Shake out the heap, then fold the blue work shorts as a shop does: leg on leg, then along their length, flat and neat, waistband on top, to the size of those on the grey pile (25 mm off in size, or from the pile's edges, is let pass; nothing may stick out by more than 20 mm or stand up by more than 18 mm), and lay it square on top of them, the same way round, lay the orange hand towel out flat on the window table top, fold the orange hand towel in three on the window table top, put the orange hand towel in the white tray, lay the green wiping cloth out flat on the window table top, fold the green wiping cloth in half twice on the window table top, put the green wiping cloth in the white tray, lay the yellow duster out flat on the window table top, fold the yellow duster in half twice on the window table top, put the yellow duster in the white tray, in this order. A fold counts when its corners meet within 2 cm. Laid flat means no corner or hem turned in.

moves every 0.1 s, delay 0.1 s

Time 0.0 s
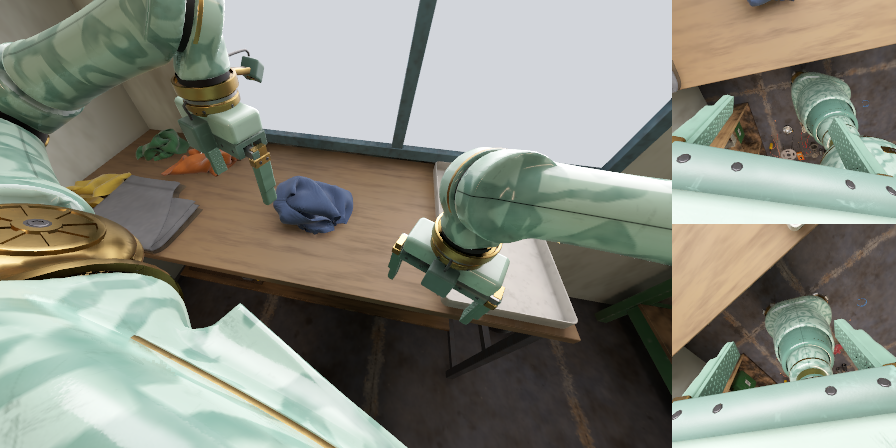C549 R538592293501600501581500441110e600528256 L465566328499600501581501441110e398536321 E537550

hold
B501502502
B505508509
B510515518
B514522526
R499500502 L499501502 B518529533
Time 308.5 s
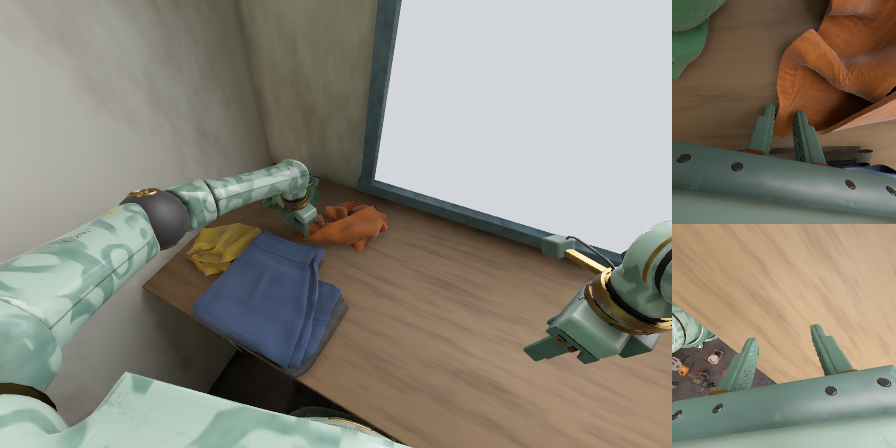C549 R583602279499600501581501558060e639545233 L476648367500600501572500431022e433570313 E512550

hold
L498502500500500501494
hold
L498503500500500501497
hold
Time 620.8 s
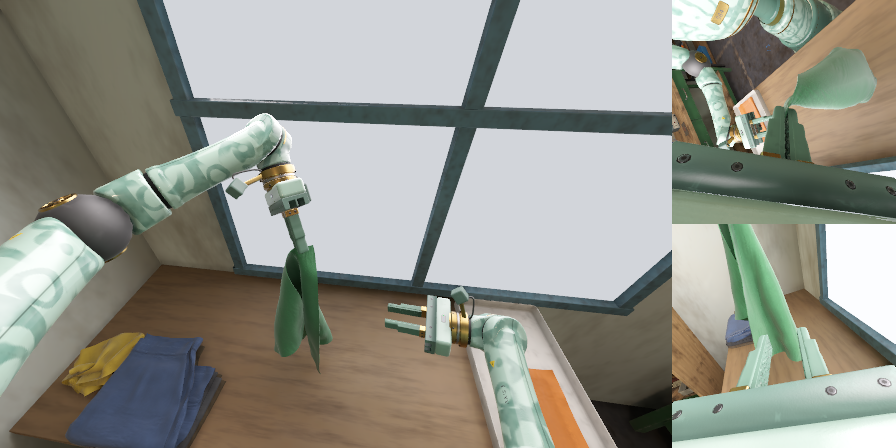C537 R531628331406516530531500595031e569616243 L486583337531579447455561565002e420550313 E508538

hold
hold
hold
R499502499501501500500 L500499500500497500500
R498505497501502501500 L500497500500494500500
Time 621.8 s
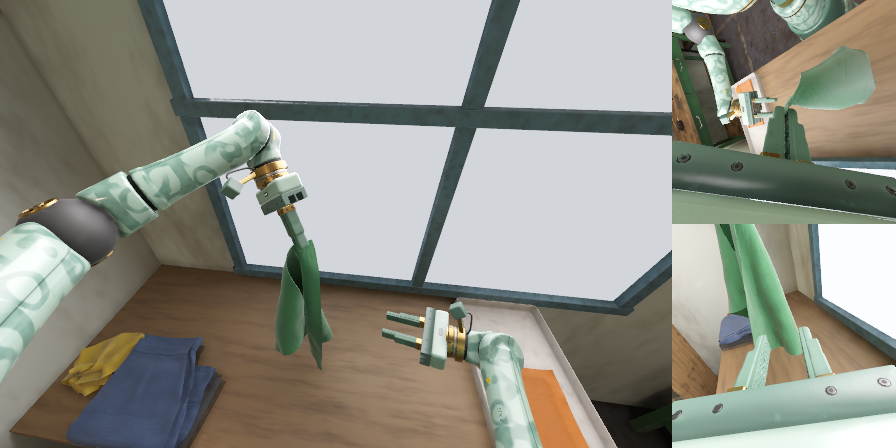C537 R530634328408513537537499593035e565617239 L486581338540579454443561554002e416551312 E508538

R497515493500505500500 L500494503499486499500
R497514494501505501500 L500494503499486500500
R498514494500505501503e495501488 L499494504500486500500
R499514494500505501500e501501487 L500494504500487500500
R499514493501505501497e503501486 L500494504500487500500
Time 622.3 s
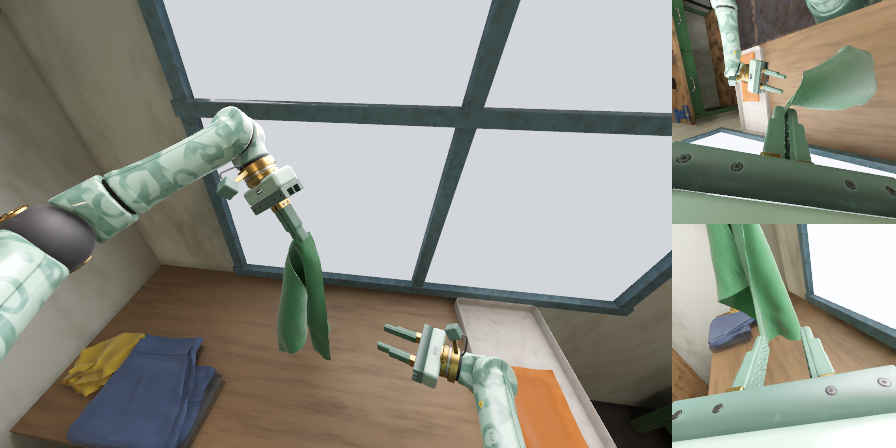C537 R529642325412512545546500589038e559618233 L486579340552578465431562537002e410551309 E508538

R498514493501505501500 L499494504499486500500
R498514493500505501500e498501488 L499494503499486500500
R497513493500505501500e501501487 L499495503500487500500
R498513492500505500500e502501487 L499495503500487500500
R498512493501505501500 L499494503499486500500
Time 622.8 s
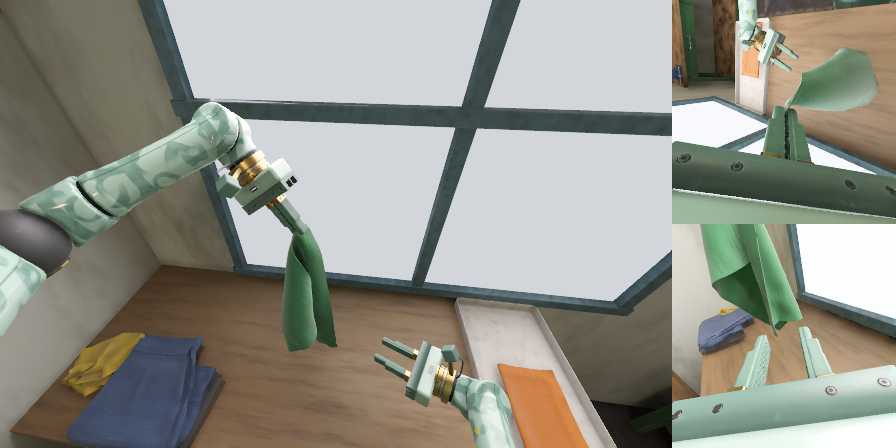C537 R528650322416510553554500584035e560619226 L486576343559578478424562518002e404551306 E508538

R497513493501505501504e498500491 L499494503499487500500
R497511495500504501500 L499495503500489499500
R499507496500503500497e502500494 L499497502500492499500
R500503498 L500498501
L500499500
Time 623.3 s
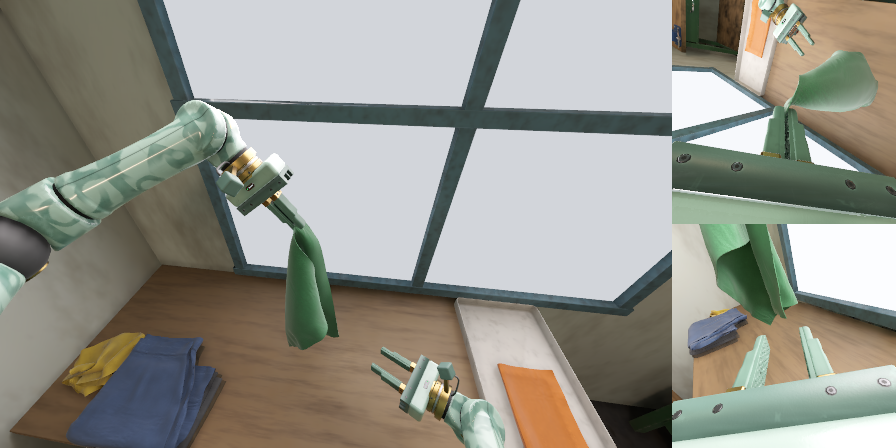C537 R527655319420509559559499580036e559619222 L485574344562577489422563502002e400550303 E508538

hold
R500500499
R500500499
hold
hold
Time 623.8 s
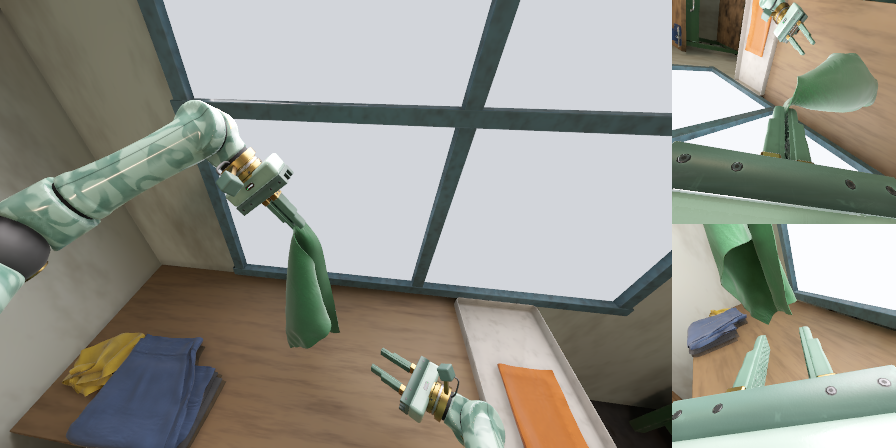C537 R527655319420509559559499580036e559619222 L485573344562577489422563503002e400550303 E508538

hold
hold
hold
hold
hold
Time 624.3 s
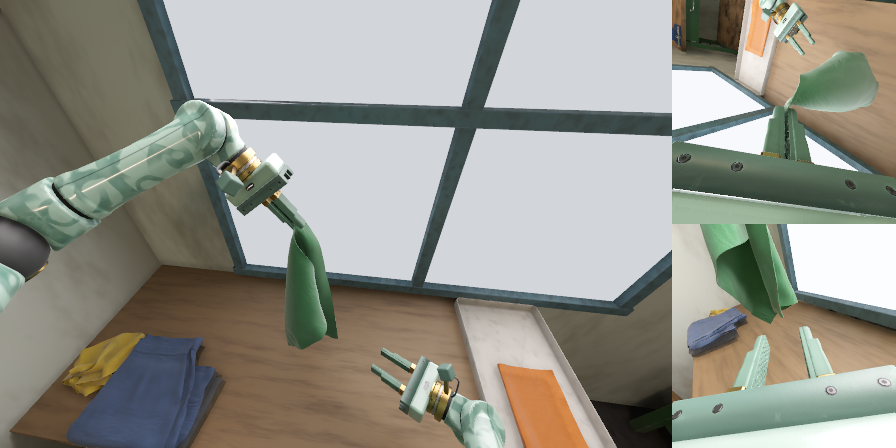C537 R527655319420509559559499580036e559619222 L485573344562577489422563503002e400550303 E508538

hold
hold
hold
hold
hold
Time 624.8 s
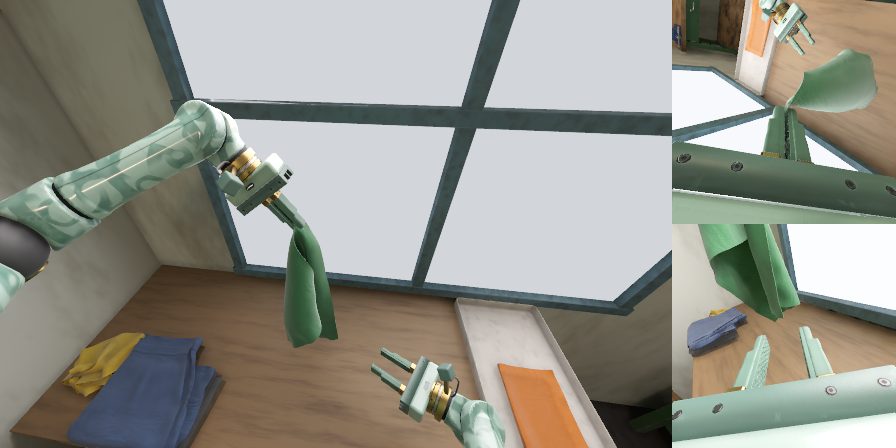C537 R527655319420509559559499580036e559619222 L485573344562577489422563503002e400550303 E508538

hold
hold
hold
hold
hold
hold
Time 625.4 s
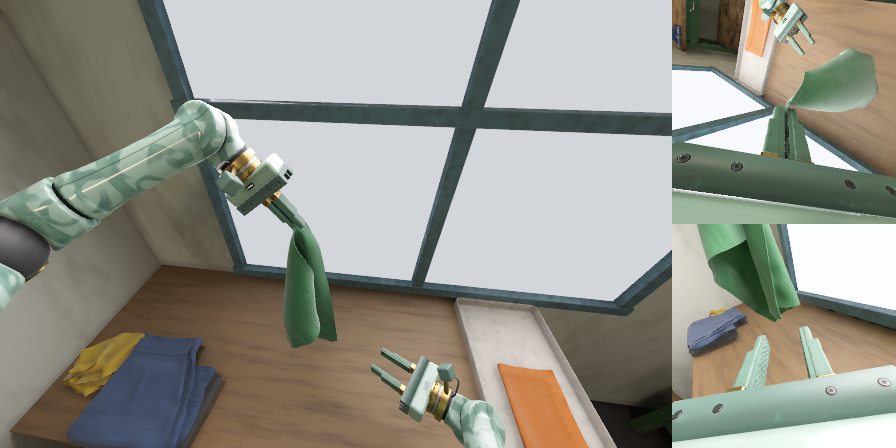C537 R527655319420509559559499580036e559619222 L485573344562577489422563503002e400550303 E508538

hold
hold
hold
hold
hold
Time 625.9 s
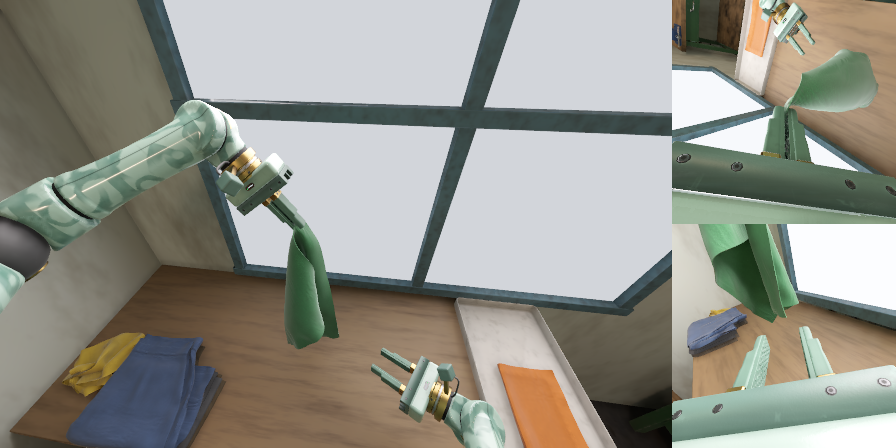C537 R527655319420509559559499580036e559619222 L485573344562577489422563503002e400550303 E508538

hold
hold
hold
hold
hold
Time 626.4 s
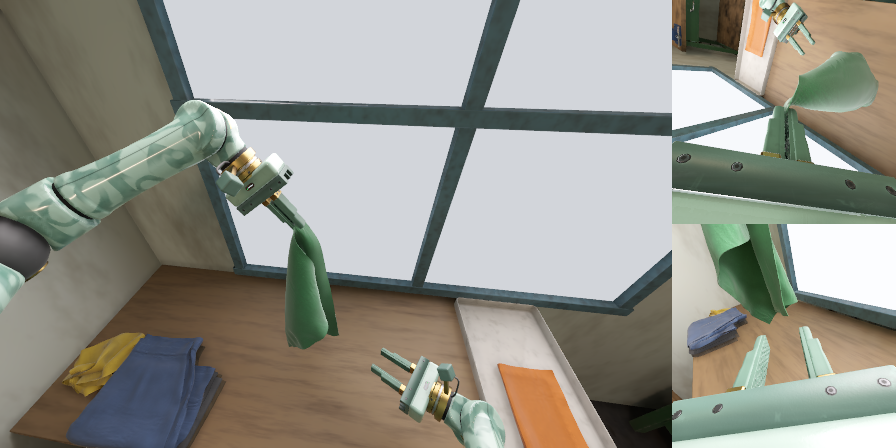C537 R527655319420509559559499580036e559619222 L485573344562577489422563503002e400550303 E508538

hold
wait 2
R496500505500498500500
R491500511499495499503
R484500517498492497500
R479501520498491496493
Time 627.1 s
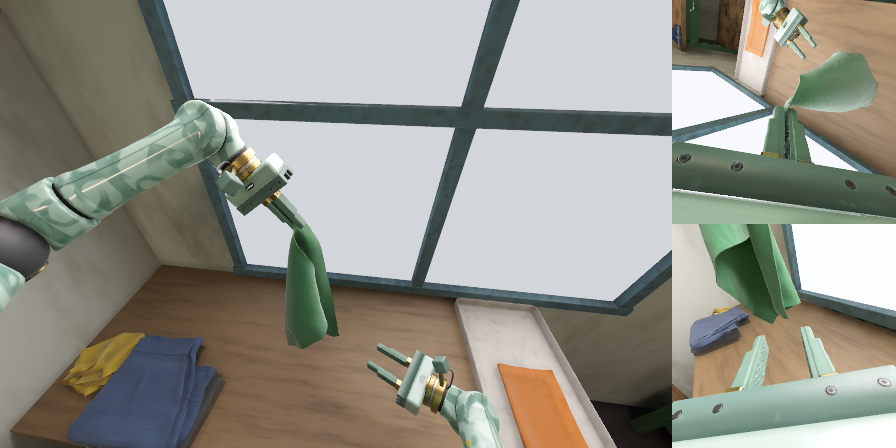C537 R524655322417510555556500583039e560619225 L485573344562577489422563503002e400550303 E508538

R476500522498490496500
R475499522498489496497
R477499520498491496500
R481500517498493497500
R483501511
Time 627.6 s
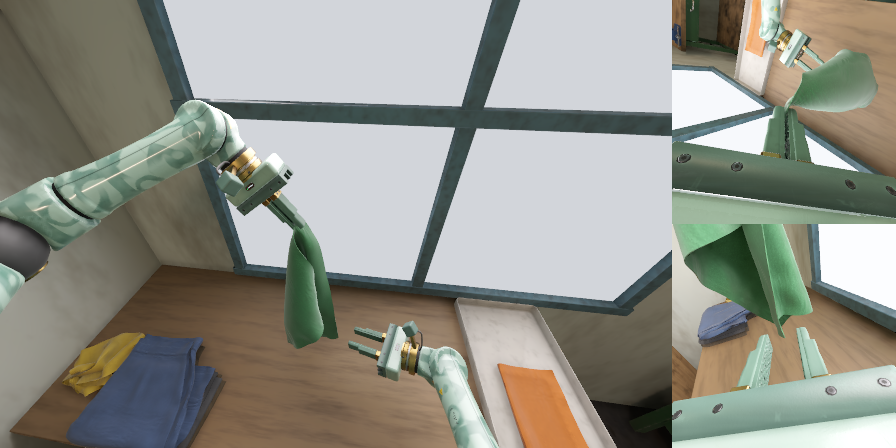C537 R511656333410517539540499592030e561616244 L485574344562577489422563503002e400550303 E508538

R484502507500498499500
R485504504
R486504504
R485503504
R485502504
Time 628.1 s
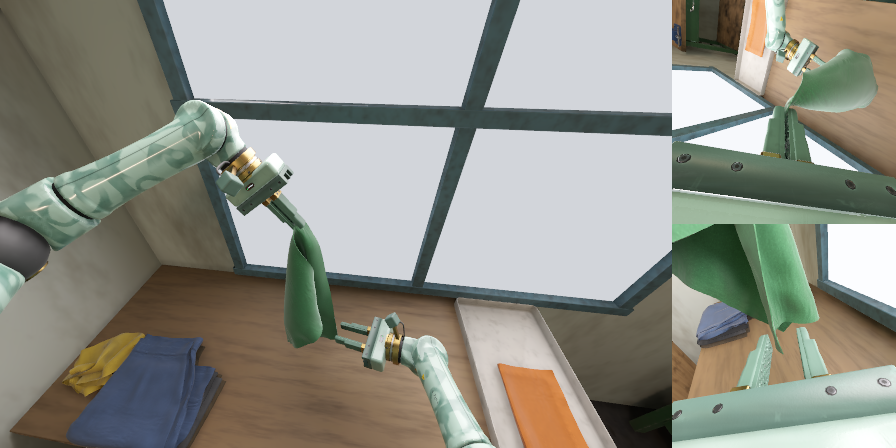C537 R503657337409518537537499593030e557613252 L485573344562577489422563503002e400550303 E508538

R488502503e498497506
R493501502
hold
hold
R500500500
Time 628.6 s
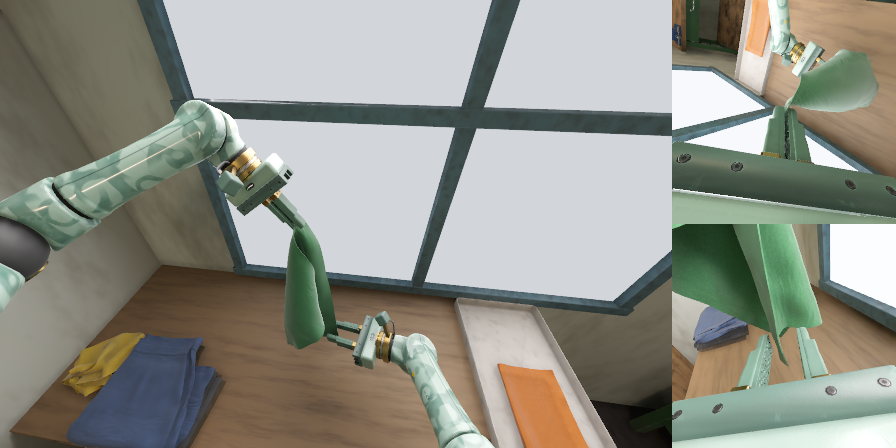C537 R499658338409519537537499593030e555612255 L485574344562577489422563503002e400550303 E508538

R500500500
hold
hold
hold
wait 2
R500500499500500500487
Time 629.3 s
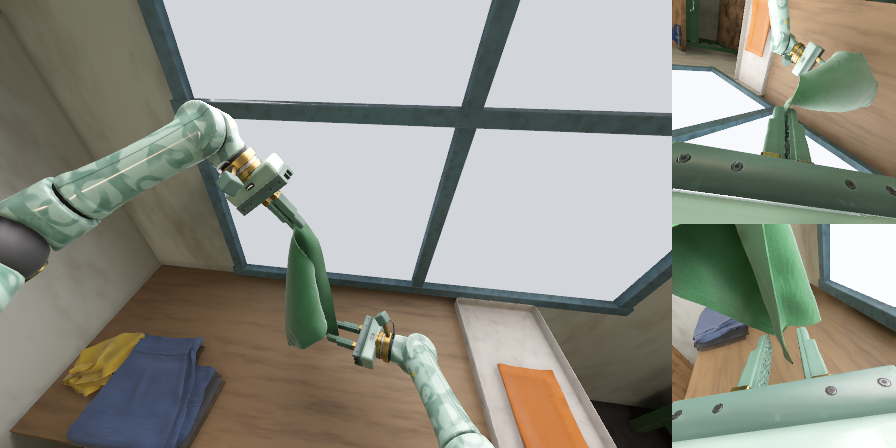C537 R499658338409519537537499593030e555612255 L485574344562577489422563503002e400550303 E508538

hold
R500499500
hold
R500499500500500500493
hold
hold
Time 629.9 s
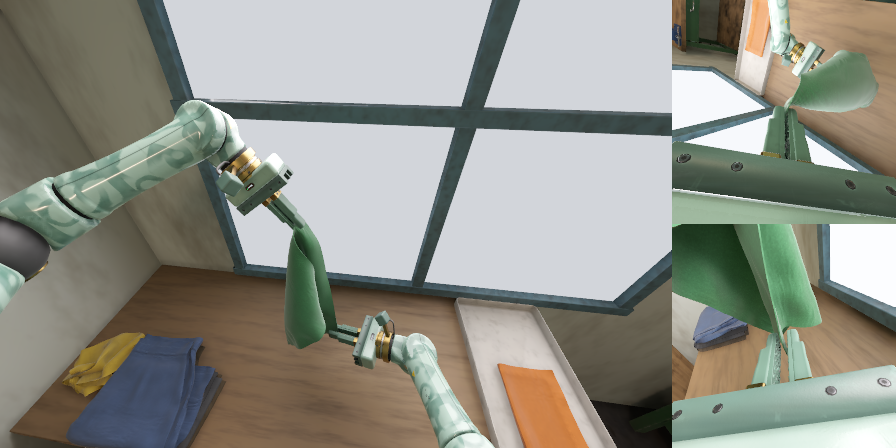C537 R499658338409519537537499593010e555612255 L485574344562577489422563503002e400550303 E508538

hold
R500500499500500500497
hold
hold
hold
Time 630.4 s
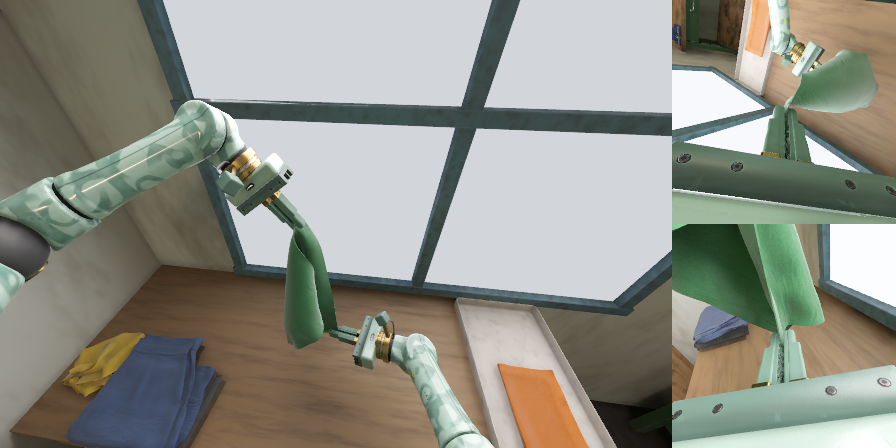C537 R499658338409519537537499593003e555612255 L485574344562577489422563503002e400550303 E508538

R500499500500500500495
hold
hold
hold
hold
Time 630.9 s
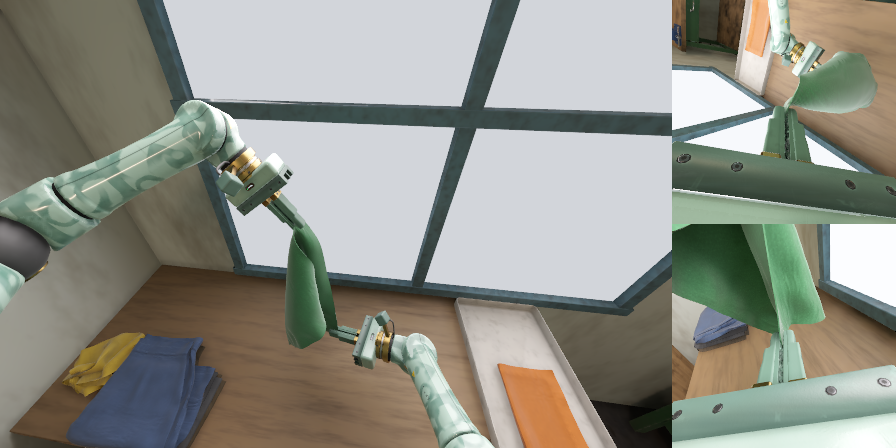C537 R499658338409519537537499593002e555612255 L485574344562577489422563503002e400550303 E508538

hold
hold
hold
hold
hold
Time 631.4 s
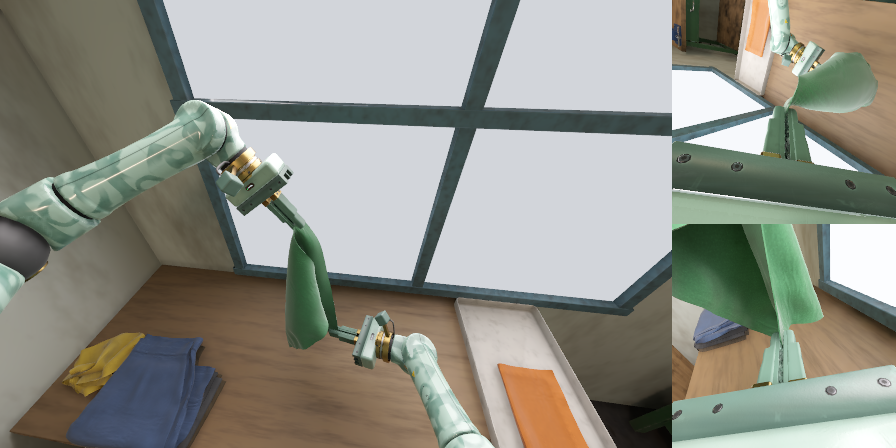C537 R499658338409519537537499593002e555612255 L485574344562577489422563503002e400550303 E508538

hold
R507499501500500498500 L499501500502501501500
R515497502499500494500 L498504501505503502500
R523496501499500491500 L497507501509506502500
R528494501499499488500 L496509501512507502500
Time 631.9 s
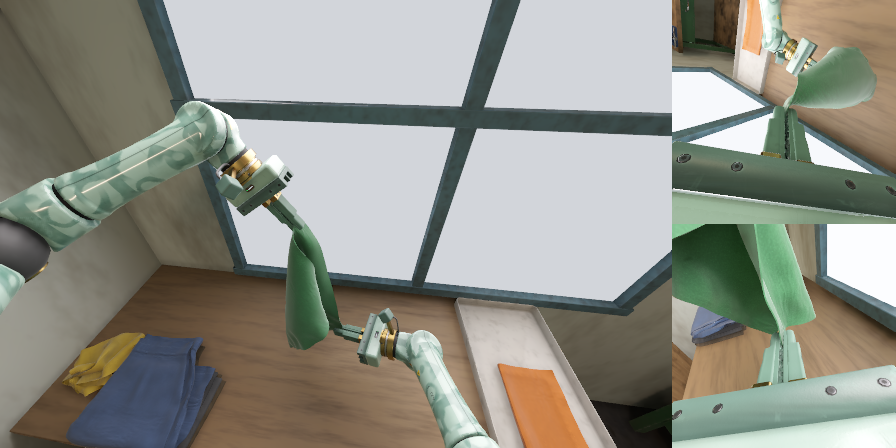C537 R503657339410525537537498593002e557612254 L485575345561579491421561508002e400550303 E508538

R530493502499499487500 L495510502513508502500
R530493503499499487500 L495510503513508502500
R530492504499499487500 L495510503513508502500
R531489505499499486500 L496510503513509502500
R531487504499499486500 L497512504513509502500
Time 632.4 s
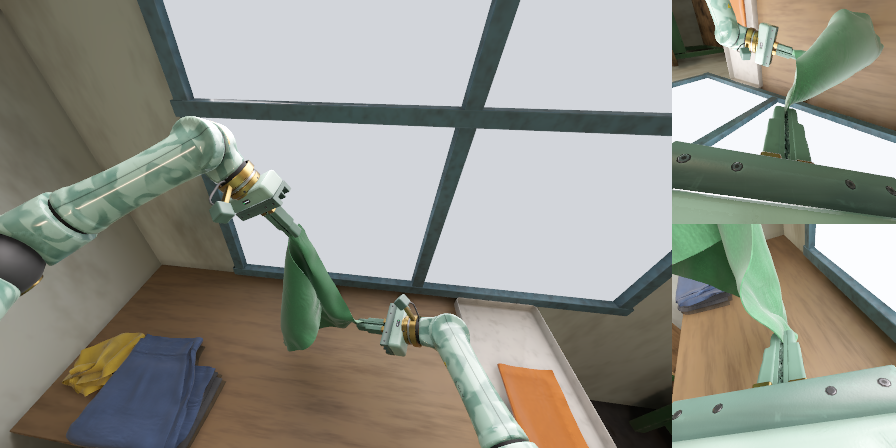C537 R519654341418546535535491593002e569614251 L482580346557582502422553534002e397554301 E508538

R530487503499499487500 L498513505513508502500
R530486502499499487500 L498513505513508502500
R530485501498499486500 L498515504513508503500
R531486501498499486500 L499515504513508502500
R531486503499499487500 L500514504513508502500
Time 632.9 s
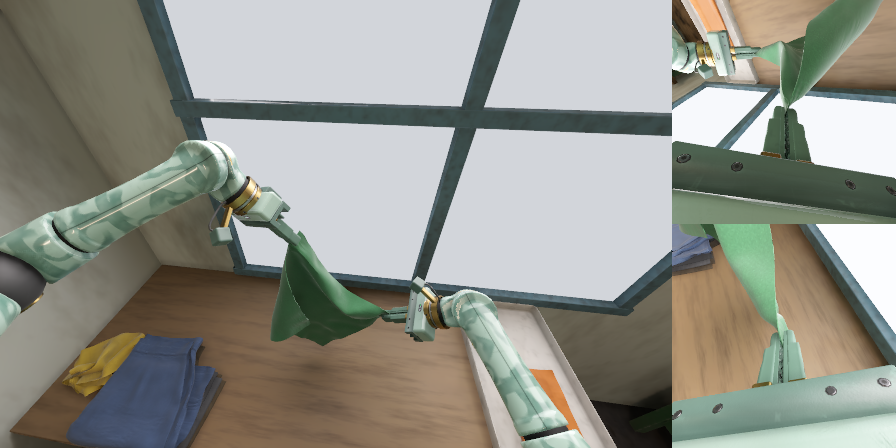C537 R536646342433566533530484594002e582611252 L481588349554583513428539557002e396560298 E508538

R529486503499499487500 L501515506513508502500
R526485503499499486500 L502517506513508502500
R524484503499499486500 L503518505514508502500
R523483502498499486500 L503518504514508502500
R522483502498499486500 L504518504513508502500
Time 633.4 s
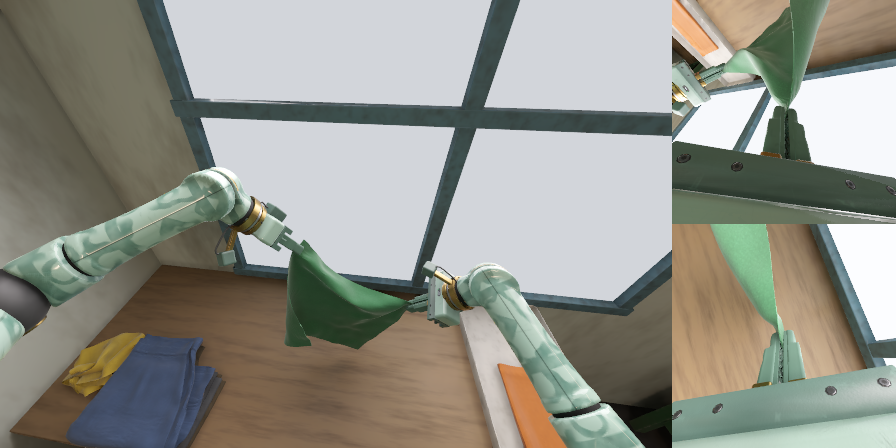C537 R550638344451582531524479595002e592605257 L482597352554580525437520575002e396567295 E508538

R522483503499499487500 L504518504513508502500
R522482503499499487500 L506518504513508503500
R521481502499499486500 L507519504513508502500
R520481502498499486500 L508521504513508502500
R519481503498500486500 L508521504513508502500
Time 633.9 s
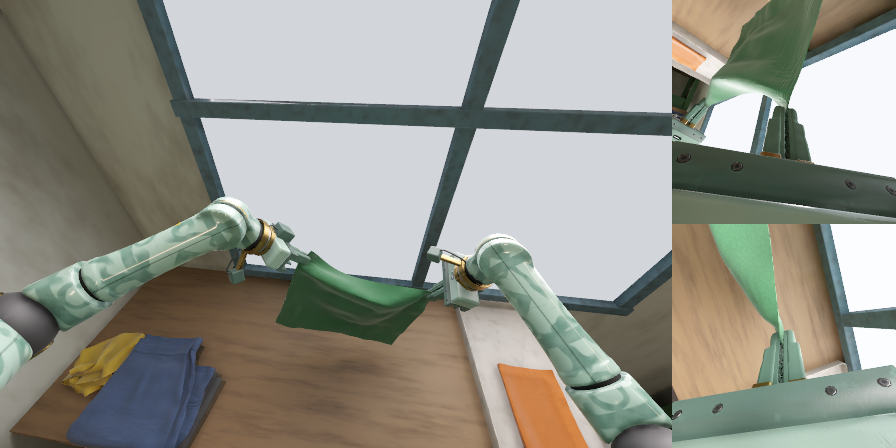C537 R562629345473592528517476595002e598598264 L485607355555576535449498586002e397574292 E508538

R519481504499500486500 L508521505513508502500e503511495
R518482504499499487500 L508520504513507502500e499498501
R515485502499499489500 L507516502511506502500e496487505
R511489500499500492500 L504511500508504501500e495484506
R505494499 L501506499
